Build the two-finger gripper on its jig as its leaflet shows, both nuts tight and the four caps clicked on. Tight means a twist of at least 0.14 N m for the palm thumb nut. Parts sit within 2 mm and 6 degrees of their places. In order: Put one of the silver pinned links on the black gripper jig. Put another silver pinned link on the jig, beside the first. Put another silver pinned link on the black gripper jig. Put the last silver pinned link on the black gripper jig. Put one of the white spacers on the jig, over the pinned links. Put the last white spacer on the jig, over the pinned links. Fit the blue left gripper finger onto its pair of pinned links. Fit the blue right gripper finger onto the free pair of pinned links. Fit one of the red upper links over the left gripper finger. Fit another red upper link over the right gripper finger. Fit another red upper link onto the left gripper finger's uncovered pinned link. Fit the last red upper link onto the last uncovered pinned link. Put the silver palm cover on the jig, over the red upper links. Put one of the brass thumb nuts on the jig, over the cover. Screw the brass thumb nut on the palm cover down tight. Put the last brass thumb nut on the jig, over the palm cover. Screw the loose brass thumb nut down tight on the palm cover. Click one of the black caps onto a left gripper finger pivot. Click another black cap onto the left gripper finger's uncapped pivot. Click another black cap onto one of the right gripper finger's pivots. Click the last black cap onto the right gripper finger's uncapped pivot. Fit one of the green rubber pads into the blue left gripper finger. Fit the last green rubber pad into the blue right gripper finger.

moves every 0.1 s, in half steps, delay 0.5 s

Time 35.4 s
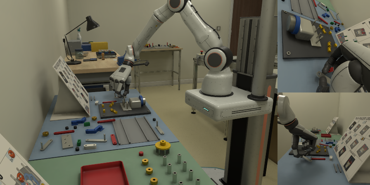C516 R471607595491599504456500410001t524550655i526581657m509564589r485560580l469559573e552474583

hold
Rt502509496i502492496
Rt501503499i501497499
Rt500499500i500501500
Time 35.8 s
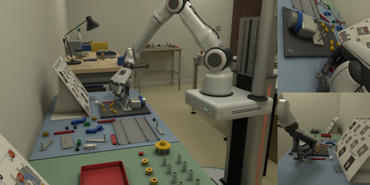C516 R471611594491599505456500410001t524550655i526581657m509564589r485560580l469559573e551475584

Ri499502500
Rt499497500i499503500
Rt500496500i499506500m500499503r500499502l500499502
Rt500494499i499507499m500499508l501497504
Rt500497499m500497511r500498509l501496506
Rm500499510r500499506l501498507
Rm499500508r500499504
R502496499t501500500m500500503r500500503l501500505
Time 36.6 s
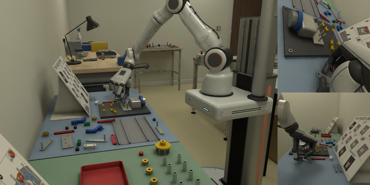C516 R471611594490599505456500410004t524548655i525583657m509564589r485560580l469559573e551475584

R500492500499498498500m500501503r500500503l501500503
R500488500497498495500r500500503
R497488499495494489500r500500503l500500501
R497490502493492485500
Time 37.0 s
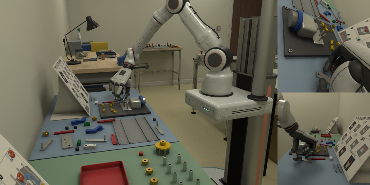C516 R471611594490599505456500410010t524544654i525589657m509561600r486558587l469555579e551475584

R495494503493492481500r500499502
R495494503493492481500
R496496500493492485500
R498496501496494490500m500500501r500500501
